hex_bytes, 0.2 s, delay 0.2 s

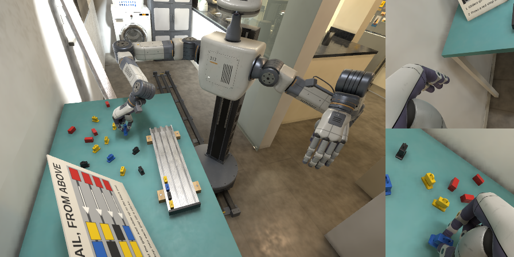R -273 602 661, 0 100 -1, -99 0 -13, 1, tips 15 34 124, 16 56 126, 6 44 69, -10 40 61, -21 40 55. L 404 422 412, 0 100 0, 54 0 84, 96, tips 15 12 123, 21 -106 124, 4 -106 125, -13 -107 122, -28 -104 102. Base. Camera 663, 4 66 75, 100 -7 0

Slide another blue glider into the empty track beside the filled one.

6EF58D7FC8087FF768FFF8008008008017F37F68018017E88018067EB7FB8007F3800800800800800800000800800800800800800800800800800800800800800800800800800
